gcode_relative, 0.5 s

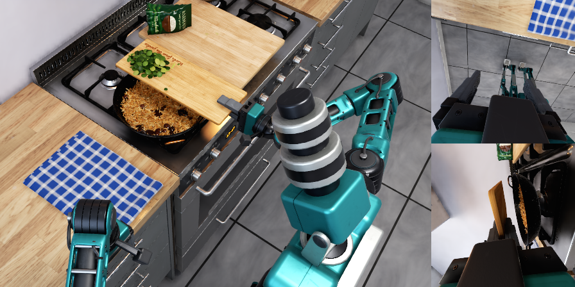R 481 -304 1049, 100 1 1, 1 0 -100, 13. L 379 259 1130, 0 0 -100, 0 -100 0, 94. Camera 43 445 2038, 30 -50 -81, -82 -57 5

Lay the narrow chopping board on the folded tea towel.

T1 G91 G1 X1.7 Y69.0 Z-0.9 A0.0 B0.0 C0.0 S2.9
